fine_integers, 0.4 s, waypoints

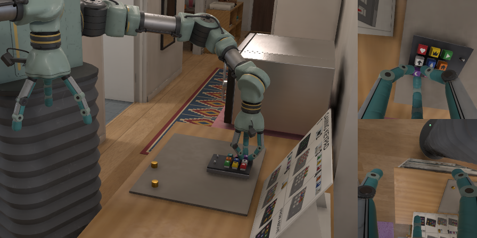R 353 -144 320, 0 0 -100, 0 100 0, 142, tips 0 -82 147, 71 41 147, -71 41 147. L 495 451 56, 0 0 -100, -39 -92 0, 15, tips 0 16 147, 14 -7 147, -13 -8 147. Base. Camera 1136 -648 690, -59 71 -38, 76 65 4
35321,-14370,31955,-1,-31397,32,14210,0,-8183,14668,7073,4074,14674,-7075,4074,14673,49546,45126,5631,30769,-6270,-53,1471,0,1555,14660,1401,-706,14662,-1262,-777,14657,0,0,0

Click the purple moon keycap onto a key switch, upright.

35316,-14375,31953,-1,-31399,25,14210,0,-8180,14669,7073,4070,14675,-7073,4070,14675,49545,45092,5360,30771,-6259,-45,0,0,1192,14504,1112,-482,14530,-929,-397,14457,8,22,2
